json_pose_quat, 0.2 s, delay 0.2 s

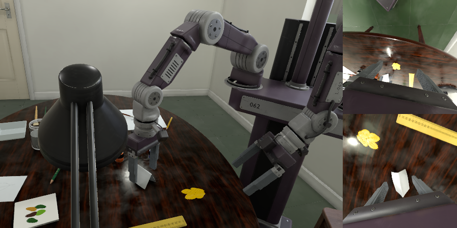R 478 -361 38, -1 0 -100, 98 -17 -1, 78. L 381 -78 86, 31 -54 -79, 87 50 0, 110. Camera 1010 -33 543, -82 -39 -43, -46 88 9
{"right": {"position": [0.478, -0.361, 0.038], "rotation": [0.003, -0.766, -0.643, 0.002], "gripper": 0.078}, "left": {"position": [0.381, -0.078, 0.086], "rotation": [0.282, 0.472, 0.819, -0.165], "gripper": 0.110}}

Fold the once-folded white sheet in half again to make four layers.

{"right": {"position": [0.478, -0.360, 0.042], "rotation": [0.001, -0.766, -0.643, 0.002], "gripper": 0.000}}
